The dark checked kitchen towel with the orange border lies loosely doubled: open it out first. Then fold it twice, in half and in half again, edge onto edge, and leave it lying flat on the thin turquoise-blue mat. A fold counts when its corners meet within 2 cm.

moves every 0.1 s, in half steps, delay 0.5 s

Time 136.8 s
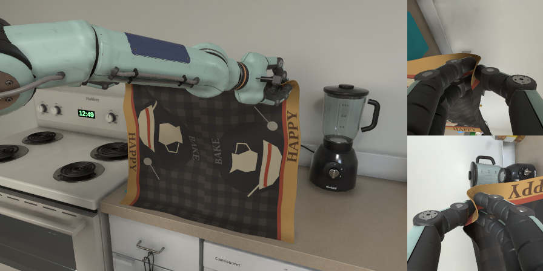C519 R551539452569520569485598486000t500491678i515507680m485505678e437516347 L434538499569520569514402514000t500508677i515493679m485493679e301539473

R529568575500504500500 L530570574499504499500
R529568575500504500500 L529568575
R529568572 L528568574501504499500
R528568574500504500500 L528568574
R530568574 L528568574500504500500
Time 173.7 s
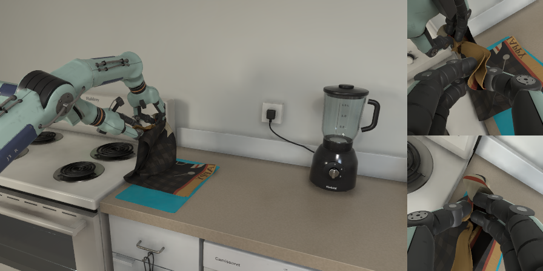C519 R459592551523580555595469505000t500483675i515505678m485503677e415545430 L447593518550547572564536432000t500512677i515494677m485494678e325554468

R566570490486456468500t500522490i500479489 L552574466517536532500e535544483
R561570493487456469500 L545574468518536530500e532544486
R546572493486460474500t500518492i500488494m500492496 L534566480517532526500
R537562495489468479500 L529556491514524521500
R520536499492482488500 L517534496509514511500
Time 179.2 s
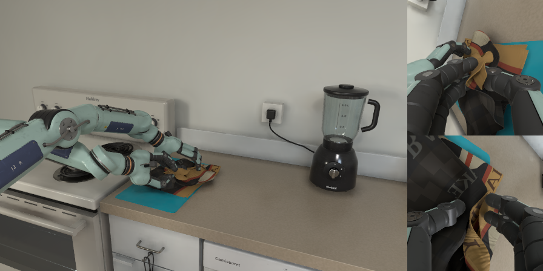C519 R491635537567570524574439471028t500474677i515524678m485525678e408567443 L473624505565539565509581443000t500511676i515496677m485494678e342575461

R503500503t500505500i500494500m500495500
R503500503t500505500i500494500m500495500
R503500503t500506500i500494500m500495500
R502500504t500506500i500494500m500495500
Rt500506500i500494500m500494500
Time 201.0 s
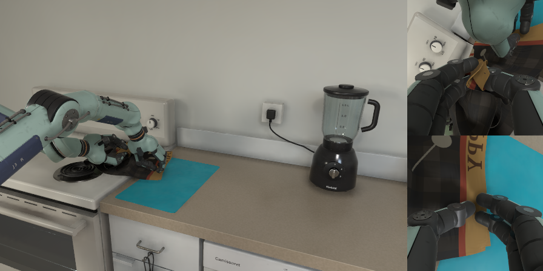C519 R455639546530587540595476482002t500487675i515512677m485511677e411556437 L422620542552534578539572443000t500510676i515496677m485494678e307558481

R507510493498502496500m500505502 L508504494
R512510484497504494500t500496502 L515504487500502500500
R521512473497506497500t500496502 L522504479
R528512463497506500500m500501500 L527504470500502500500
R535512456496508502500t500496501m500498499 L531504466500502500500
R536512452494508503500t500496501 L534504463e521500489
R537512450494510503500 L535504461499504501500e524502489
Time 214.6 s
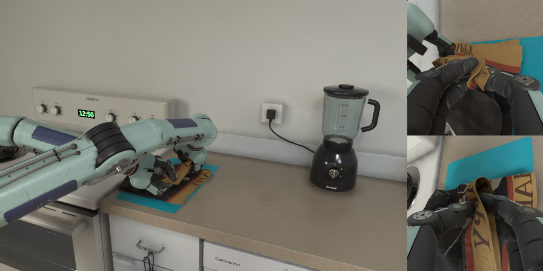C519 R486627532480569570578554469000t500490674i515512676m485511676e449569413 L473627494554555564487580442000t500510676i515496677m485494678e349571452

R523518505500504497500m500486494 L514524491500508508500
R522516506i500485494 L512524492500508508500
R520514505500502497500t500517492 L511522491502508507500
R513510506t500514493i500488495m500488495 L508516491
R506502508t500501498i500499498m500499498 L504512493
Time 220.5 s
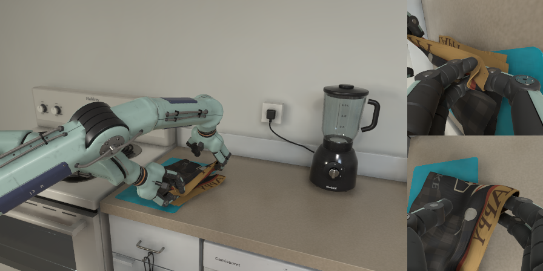C519 R506619520507580560586525456070t500453677i515546678m485544678e447558410 L480636491554558560472580448000t500510676i515495677m485494678e355580445

R494536522491508486500i500502500m500499500
R494534522492506488500i500501500 L504504501
R495534517491506489500
R499530513492506490500i500499500m500500501 L504504501
R501524511494504492500 L504502501
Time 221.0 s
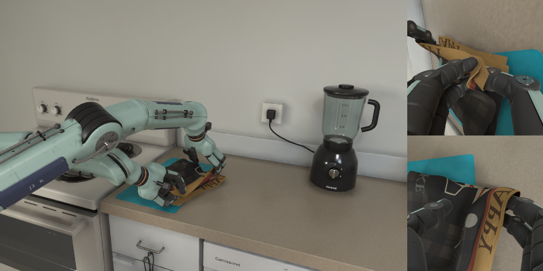C519 R505627526520582553585512449071t500453677i515548679m485544678e442559417 L480636491554559560471580448000t500510676i515495677m485494678e355581444

R500518508497504494500m500501500
R500512506i500499500m500501500
Ri500499500
Ri500498500m500501500
Ri500498499
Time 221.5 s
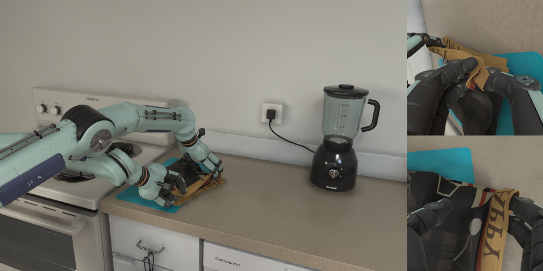C519 R504635529531583546583500444071t500453677i515548679m485544678e435562425 L481636490554559560471580448000t500510676i515496677m485494678e356582443

hold
R502506504499500499500
R502512504i500501500
R500516506
R500514506497500500500
R500512506
R500510506
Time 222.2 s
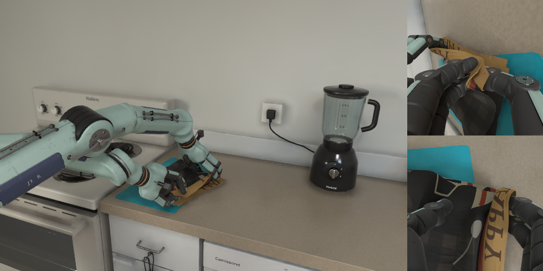C519 R504636530533583545582498443070t500453677i515545678m485545678e434563427 L481636490554559560471580448000t500510676i515496677m485494678e356582443

R502510504i500501501
hold
hold
R500512503497500497500i500502501
R499512504494500492500t500499500i500504501m500501500
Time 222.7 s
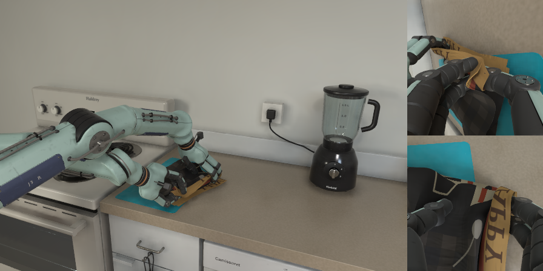C519 R503638530534583544582497443070t500453677i515545678m485546678e433565428 L481636490554559560471580448000t500510676i515496677m485494678e356582443

R497512506494502495500t500497500i500506500m500504500
R499510507497504500500t500498500i500504500m500502500
R499510507t500494499i500507499m500505499
R498510509500502500500t500496500i500503500m500502500
R496510510500504500500t500492500i500506500m500504500
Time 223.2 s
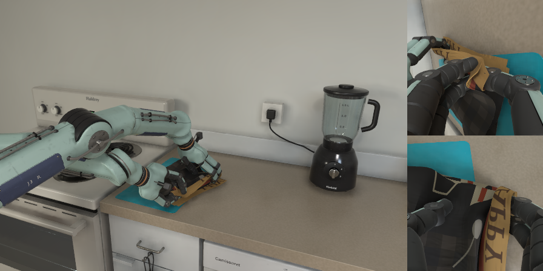C519 R503639530537583542582493443070t500453677i515546679m485546678e432565429 L481636490554559560471580448000t500510676i515496677m485494678e356582443

R495508512i500503499m500501500
R496508510499502501500t500490500i500506499m500503500
R496508510499502501500t500492500i500503499m500501500
R496508510500502500500t500490500i500503500m500504500
R496508510500502500500t500488500i500504501m500508500
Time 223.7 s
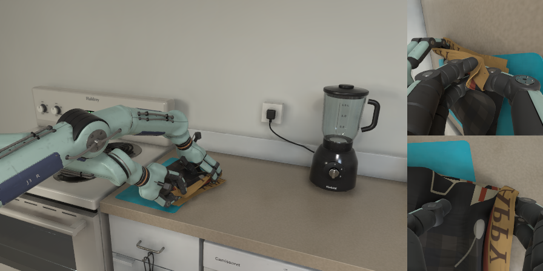C519 R502639531538583541580493440079t500450676i515552678m485551678e430566430 L481636490554559560471580448000t500510676i515496677m485494678e356582443

Rt500489500i500504501m500509500
Rm500505500
Rm500501500
Rt500499500i500499500m500499500
hold
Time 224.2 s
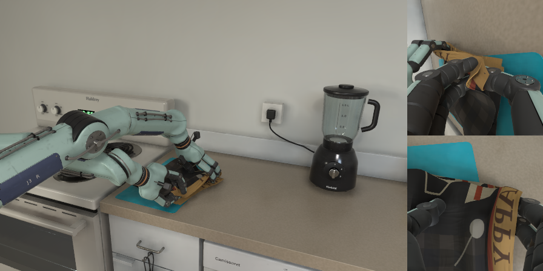C519 R501639532538583540579494439092t500441676i515557677m485554678e430567431 L481636490554559560471580448000t500510676i515496677m485494678e356582443

R502504504500502500500t500507500i500498500m500497500
R502496504502500504500t500515500i500493500m500492500 L504502504
R502488504503500506500t500522500i500488500m500487500 L503504506
R503484506503500506500i500489500m500488500 L503504506
R498488509504500504500t500492500i500506500m500506500 L505504507
R492496515504500504500 L506504508
R488500519503500506500 L506506508
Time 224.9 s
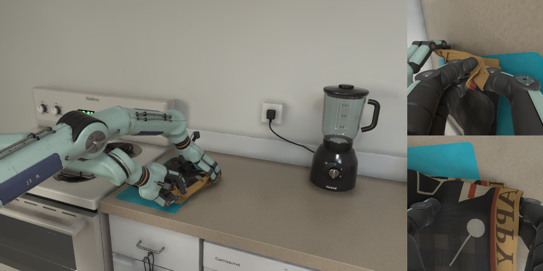C519 R501639533537583541578495438100t500437676i515559678m485559678e430567431 L481636490554559560471580448000t500510676i515496677m485494678e356582443

R485500522502500504500 L503506508
R485500522502500504500 L503504508
R487500520503500503500 L505502510
R492502517503500503500 L505504507
hold
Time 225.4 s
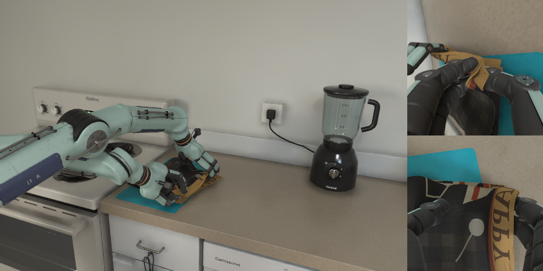C519 R500636534534583544579501438093t500442677i515557679m485557678e430567431 L482636491554559560471580448000t500510676i515496677m485494678e357583442

hold
hold
hold
hold
R507504501500496500500t500503500i500498500m500497500
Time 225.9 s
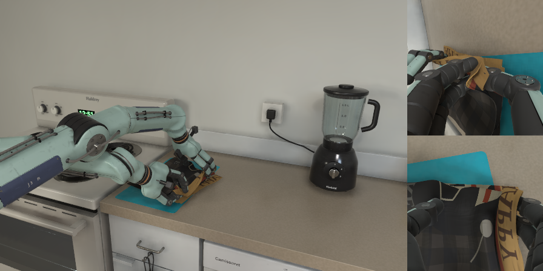C519 R496635538531584545579504438097t500439677i515559678m485559678e429569432 L482636493554559560471580447000t500510676i515496677m485494678e358585441

R511504497500494500500t500511500i500493500m500493500
R514504494500494500500t500521499i500486500m500485500
R511504494500494500500t500522498i500484499m500484499
R512506492500492500500t500494500i500501500m500501500
R514506494499492499500t500494501i500501500m500500501
R513506495t500493501i500502500m500501500
R508506497500496500500i500498500m500498500
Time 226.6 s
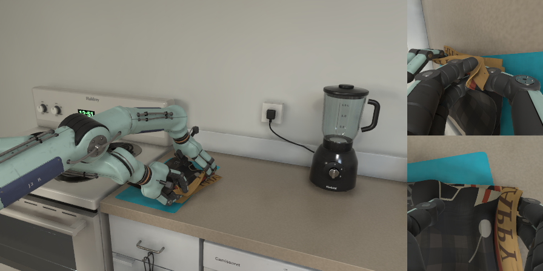C519 R497635537530583546580504440086t500446677i515555678m485555678e431568431 L482636493554559560471580448000t500510676i515496677m485494678e357584441

R506512500499496499500
R504520501496498496500
R500524506494500495500
R500520506495502493500
R499518504
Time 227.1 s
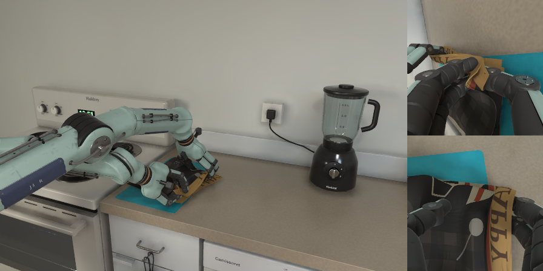C519 R500636535528583548583504445074t500451677i515548678m485548678e434567428 L482636493554559560471580448000t500510676i515496677m485494678e357584441

R499520504497500497500
hold
hold
hold
hold
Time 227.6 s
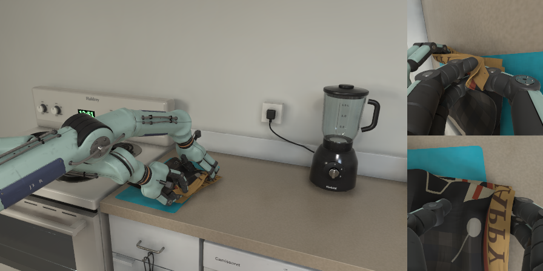C519 R500638534531583546584498445073t500451677i515547678m485547678e432568430 L482636493554559560471580448000t500510676i515496677m485494678e357584441

R502518504499502499500
R502520504494502495500t500498500i500502500m500501501
R497520506i500503500m500503501
R497518506
R499518507499502501500t500493500i500505500m500506500
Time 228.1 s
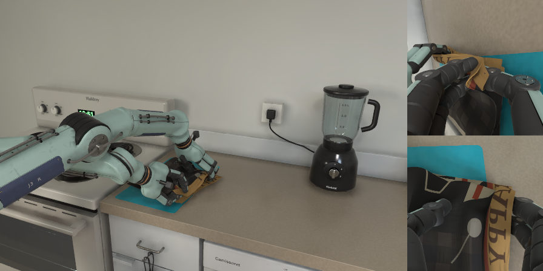C519 R500639534533583545584496446073t500451677i515547678m485547678e431568430 L482636493554559560471580448000t500510676i515496677m485494678e357584441

R495518509499502501500t500496500i500501500m500503500
R495518509499502501500t500492500i500503500m500507500
R495518509499502501500t500493501i500501500m500504501
R495518509499502501500t500489501i500505500m500507501
R495518509500502503500t500491501i500502500m500504501
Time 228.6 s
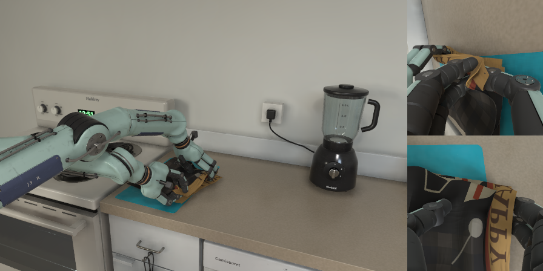C519 R500639535536583543583493445075t500451676i515550678m485549678e430568432 L482636492554559560471580448000t500510676i515496677m485494678e357584441

R495518509500502503500t500487500i500504500m500507500
R495518509t500484499i500506500m500510499
R496518510499502501500t500483499i500507500m500512499
Rt500485499i500506500m500511499
Rt500489499i500505500
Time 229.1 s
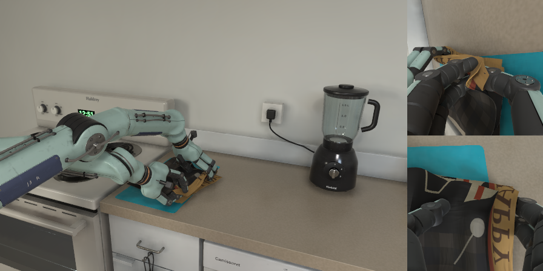C519 R498639536536583543582493444083t500448677i515553678m485553679e429569432 L482636493554559560471580448000t500510676i515496677m485494678e357584441

Rt500495499i500502500m500498500
Rt500503501i500499500m500498501
Rt500516501i500492500m500491501
Rt500526501i500485500m500485501
Rt500533498i500480499m500478500
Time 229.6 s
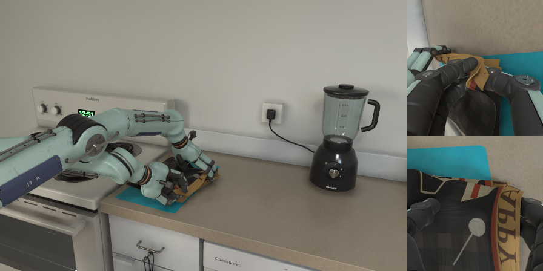C519 R498639537535583543582495443110t500431676i515561678m485566677e429569433 L482636493554559560471580448000t500510676i515496677m485494678e357584441

Rt500524498
Rt500511499i500493500m500489500
R499516504t500508499i500491499m500485499
Rt500504500i500493500m500487499
Rt500502500i500495500m500489499
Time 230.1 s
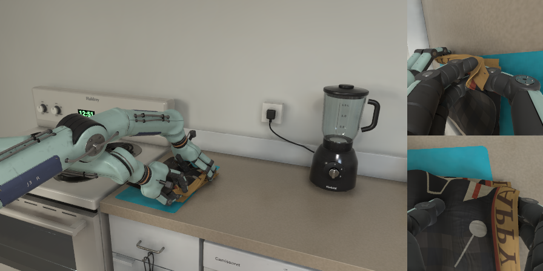C519 R497639537535583543582495443078t500451676i515548678m485555678e428569433 L482636493554559560471580448000t500510676i515496677m485494678e357584441

Rt500501501m500491500
R497516506t500500501m500492500
Rt500499501m500493500
hold
Ri500501501m500494500
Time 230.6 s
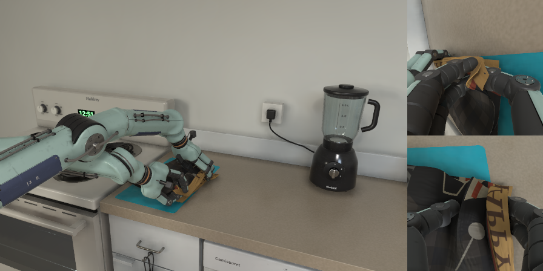C519 R498639536537583542582493443053t500465675i515535677m485546678e428569433 L482636492554559560471580448000t500510676i515496677m485494678e358585441

L503504503
Rt500498500
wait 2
R500510506497500500500i500501500m500495500
R502504504496500496500
R499500507494498492500t500499501
R495496509491498489500
R496498510491496489500t500495501i500505500m500502500
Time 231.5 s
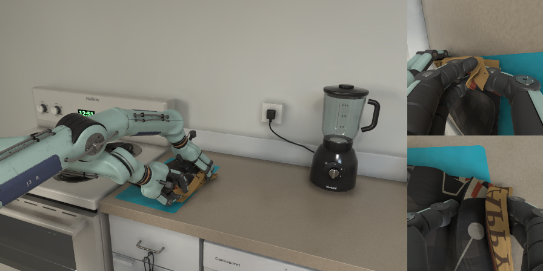C519 R498639536537583542582493443054t500464676i515535678m485545678e428569433 L482636493554559560471580448000t500510676i515496677m485494678e357584441

R496500510494496492500t500498500i500502500m500498500 L503504503
R498502511497496497500t500494500i500505500m500501500 L503504503
R498504511500496500500t500497500i500502500m500498500
R500508508503498506500t500494500i500506500m500502500
R502512504506498511500t500490500i500510500m500506500
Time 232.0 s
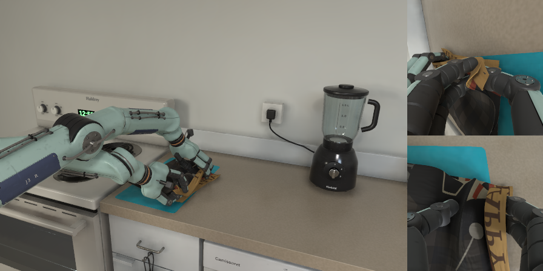C519 R497638537541583538582485444053t500463676i515536678m485541678e426569435 L482636493554559560471580448000t500510676i515496677m485494678e357584441

R504514504508498512500t500485500i500515500m500510500
R503516506508500512500t500482500i500518500m500513500
R502516504506500511500t500484500i500515500m500511500
R500516506503500508500t500488499i500511499m500507499
Rt500496500i500505500
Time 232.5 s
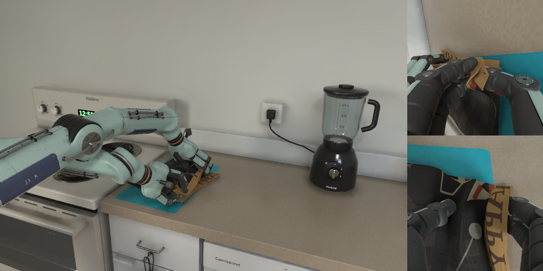C519 R496638538540583540583485447062t500457676i515541678m485543678e425570435 L482636493554559560472580448000t500510676i515496677m485494678e358585441

R503514503500500503500t500513500i500492500m500492500 L503504503
Rt500526499i500482500m500483500
R503512503t500531497i500477499m500477500
Rt500524496i500481498m500477498 L503504503
Rt500513498i500486499m500481499
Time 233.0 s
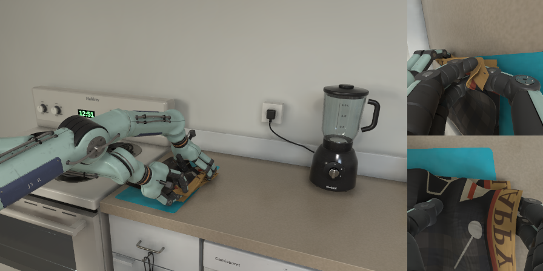C519 R496639538533583545584496446100t500437676i515560678m485558677e429570433 L482636493554559560471580448000t500510676i515496677m485494678e358585441

R499514507t500504500
Rt500500502 L503504503
Rt500499502i500499501m500493500
Rt500499501
Rt500499501i500501501m500495501
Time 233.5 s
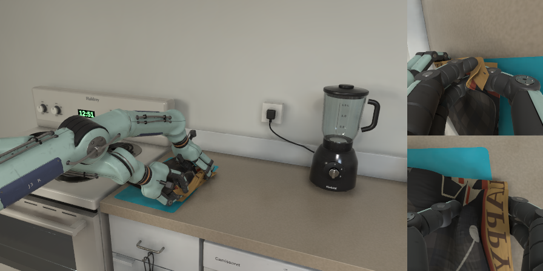C519 R497639538533583545584495446044t500471673i515535676m485540677e429570432 L482636493554559560471580448000t500510676i515496677m485494678e358585441

hold
Rt500499501i500501501
Rm500496500
Rt500499500
L503504503
R500508506499498501500
R502500504499498499500 L503504506
R502492507500494500500 L505504507
R499484510503490503500i500501500 L505502510
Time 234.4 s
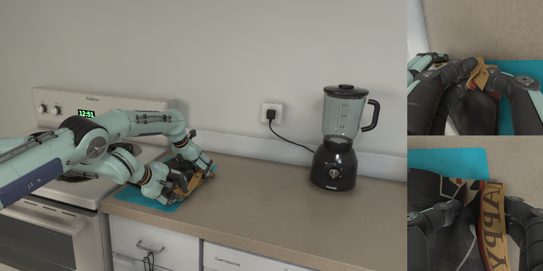C519 R497639538533583545584495446046t500467676i515533678m485537678e429570433 L482636493554559560471580448000t500510676i515496677m485494678e358585441

R499488513503486503500 L508502512
R495496514503484500500 L509504514
R495508512501486499500 L509506511
R500516508500492497500
R502522507 L504504504
R500522506499498499500
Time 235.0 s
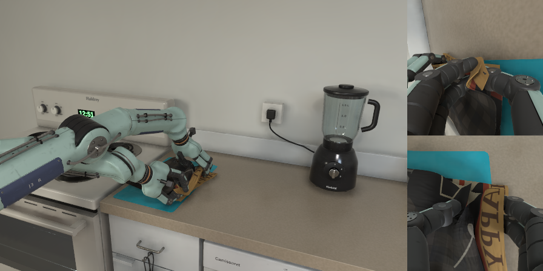C519 R496636539529583547588496452045t500467676i515533678m485535678e430570432 L483636495554559560471580448000t500510676i515496677m485494678e358586440

R502518504
R502516504
R502518504
hold
hold
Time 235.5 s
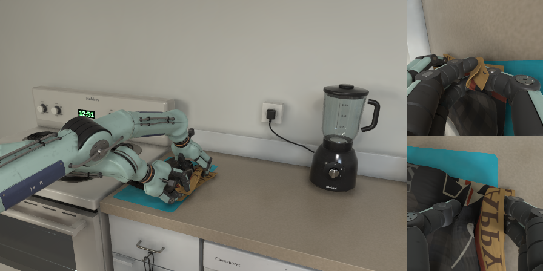C519 R495638540528582550591495458044t500467676i515533678m485534678e431571431 L484637496554559560471580447000t500510676i515496677m485494678e360588437

hold
hold
L506504503
L507504504
hold
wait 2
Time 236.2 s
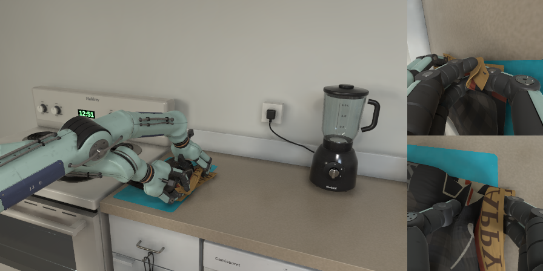C519 R495638540528582549591493459044t500467676i515533678m485534677e431571431 L483636496554559560471580448000t500510676i515496677m485494678e359588438

R499516504499502499500
R495514506497502494500t500499501m500500501
R493514507497504497500t500494501i500505501m500504501
R495512509t500496500i500502500m500501500
R495512509502504504500t500492500i500506500m500504500
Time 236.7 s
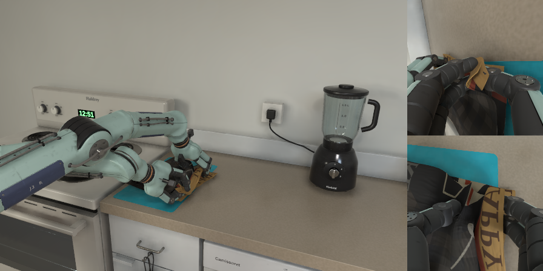C519 R495638540528582549591493459044t500467676i515533678m485534677e431571431 L484636496554559560471580448000t500510676i515496677m485494678e360589436

R495512509502504504500t500495500i500502500m500500501
R495512509500504503500t500492500i500506500m500503500
R495514509499504504500m500501500
R495514509t500491500i500509500m500504500
R495512509500504503500t500494500m500502500
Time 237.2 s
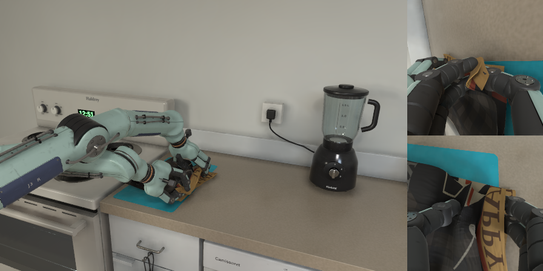C519 R494639540532582548590490457049t500465676i515535678m485537678e429569432 L484636496554559560471580448000t500510676i515496677m485494678e360589436

R495512509t500492500i500509500m500505500 L503504503
R495512509500502503500t500493500i500508500
R495512509500502503500t500491500i500510500m500506500
R495512509500504503500m500505500
R495512509t500491500i500510500m500507500
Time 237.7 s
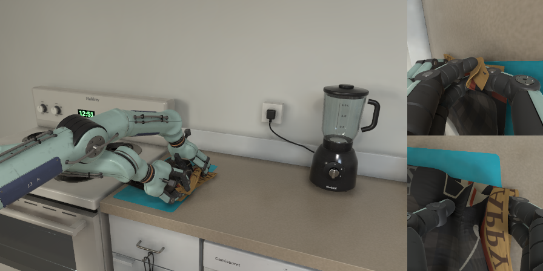C519 R493639542532582547589492454064t500456676i515541678m485543678e428570433 L484636496554559560471580448000t500510676i515496677m485494678e360589436

R496512507500502503500t500489500i500512500m500510500
R497512506t500489500i500512500m500510500
Rt500488500
Ri500507501m500509501
Rt500489500m500508501
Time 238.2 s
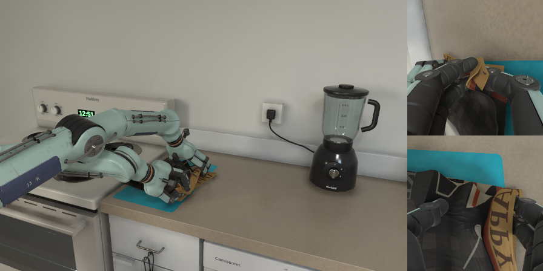C519 R492639543533582547587493452082t500446676i515551677m485551678e427570434 L484636496554559560471580448000t500510676i515496677m485494678e360589437

Rt500505500i500495500m500494500
Rt500518500i500484500m500483500
Rt500528498i500477499m500475499
Rt500525497i500481499m500476499
R500512506t500520496i500482498m500477498
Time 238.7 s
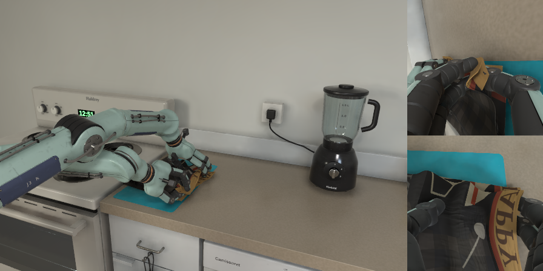C519 R491639543533582547587493451101t500439676i515563678m485561678e426570434 L484636496554559560471580448000t500510676i515496677m485494678e360589437

Rt500511498i500487498m500482498
Rt500504500i500492499m500487499
Rt500500502i500497501m500491500
Rt500498502m500494501
Ri500500501
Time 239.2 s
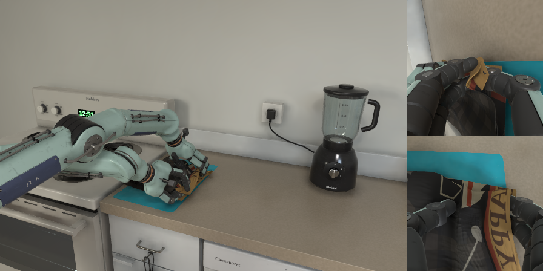C519 R491639543533582547587493451054t500465675i515541677m485543677e426570435 L484636496554559560471580448000t500510676i515496677m485494678e360589437

Rt500499501i500500501
Rt500499501m500496500
R506516503500500506500t500498501i500501501
R514516499502500507500t500499500
Rt500495501i500504501m500500501
R504516504t500498501i500501501m500500501
R499516507500502503500t500496500i500504500m500505501
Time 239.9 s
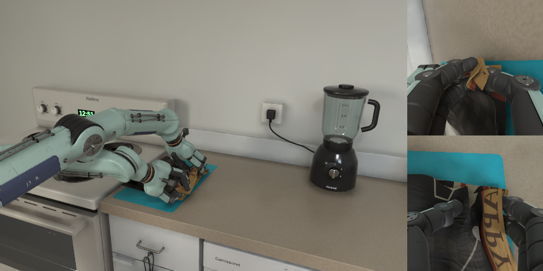C519 R491638543533582547587493451042t500469676i515532677m485534678e426570435 L484636496554558560472580448000t500510676i515496677m485494678e360589437

R498518509t500500499i500501500m500503501
R496518510t500496500i500505501m500506501
R496518510t500499500i500504501 L504504504
R495516512500502503500t500496500i500508500m500508501
R496516510t500499500i500505500m500505501
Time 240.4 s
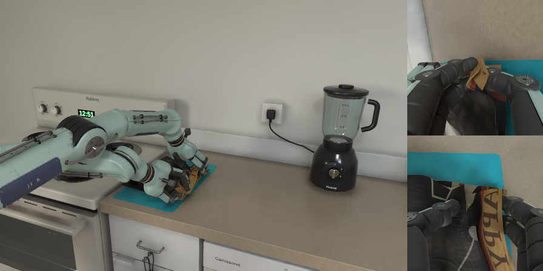C519 R492638542532582548587495451045t500465677i515532678m485532677e427571434 L484636496554558560472580448000t500510676i515496677m485494678e360589437

R496516510t500496500i500508500m500508501 L504506501
R498516509t500494500i500510500m500510501
R498516509t500491500i500514500m500514501
Rt500489500i500516500m500516501
Rt500489500i500517499m500518500
